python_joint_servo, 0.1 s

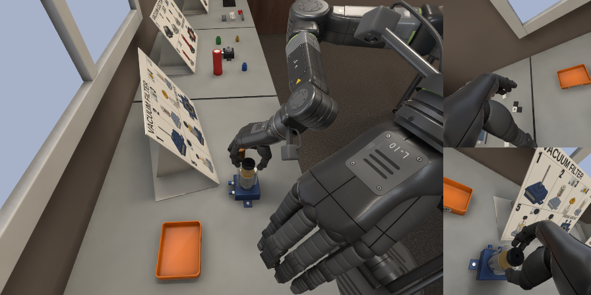R joints 89 47 -96 106 51 -93 105, 509 -269 979, 0 0 -100, 71 -71 0, 40, tips 14 19 124, 24 74 126, 6 75 125, -10 42 57, -22 41 52. L joints 82 -7 -35 69 20 -109 37, 583 -15 1200, 0 0 -100, -100 0 0, 96, tips 15 12 123, 21 -106 124, 4 -106 125, -13 -107 122, -28 -104 102. Torso joints 341. Camera 716 47 1457, -26 -62 -74, -91 42 -3
right.servo_j([1.556, 0.827, -1.684, 1.852, 0.885, -1.618, 1.839])
right.gripper.move(0.040)
right.move_thumb(0.014, 0.019, 0.124)
right.move_index(0.024, 0.074, 0.126)
right.move_middle(0.006, 0.075, 0.125)
right.move_ring(-0.010, 0.042, 0.057)
right.move_little(-0.022, 0.041, 0.052)
left.servo_j([1.430, -0.119, -0.608, 1.209, 0.353, -1.904, 0.650])
left.gripper.move(0.096)
left.move_thumb(0.015, 0.012, 0.123)
left.move_index(0.021, -0.106, 0.124)
left.move_middle(0.004, -0.106, 0.125)
left.move_ring(-0.013, -0.107, 0.122)
left.move_little(-0.028, -0.104, 0.102)
torso.move(0.341)

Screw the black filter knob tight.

right.servo_j([1.555, 0.828, -1.684, 1.852, 0.884, -1.617, 1.837])
right.gripper.move(0.045)
right.move_thumb(0.015, 0.017, 0.124)
right.move_index(0.024, 0.077, 0.126)
right.move_middle(0.007, 0.077, 0.126)
right.move_ring(-0.010, 0.041, 0.063)
right.move_little(-0.021, 0.039, 0.056)
